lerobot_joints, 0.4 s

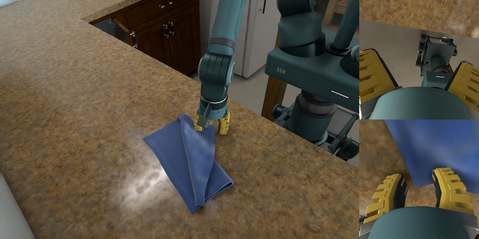R joints -17 48 -9 91 -22 46 -8, 604 -96 15, 3 -5 -100, 55 -83 6, 40. L joints 0 8 -2 104 -21 68 7, 474 279 228, 0 0 -100, 0 -100 0, 87. Torso joints 101. Camera 974 227 550, -44 -55 -71, -72 69 -9
{"right_j1.pos": -16.5, "right_j2.pos": 47.9, "right_j3.pos": -9.3, "right_j4.pos": 90.5, "right_j5.pos": -22.2, "right_j6.pos": 46.3, "right_j7.pos": -7.6, "right_grip.pos": 46, "left_j1.pos": -0.4, "left_j2.pos": 8.4, "left_j3.pos": -1.9, "left_j4.pos": 104.2, "left_j5.pos": -21.3, "left_j6.pos": 68.3, "left_j7.pos": 6.5, "left_grip.pos": 100, "t1.pos": 100.6}

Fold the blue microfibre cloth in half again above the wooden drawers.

{"right_j1.pos": -13.2, "right_j2.pos": 48.5, "right_j3.pos": -7.6, "right_j4.pos": 88.1, "right_j5.pos": -20.5, "right_j6.pos": 48.0, "right_j7.pos": -11.0, "right_grip.pos": 9, "left_j1.pos": -0.4, "left_j2.pos": 8.5, "left_j3.pos": -1.9, "left_j4.pos": 104.1, "left_j5.pos": -21.3, "left_j6.pos": 68.3, "left_j7.pos": 6.5, "left_grip.pos": 100, "t1.pos": 100.3}
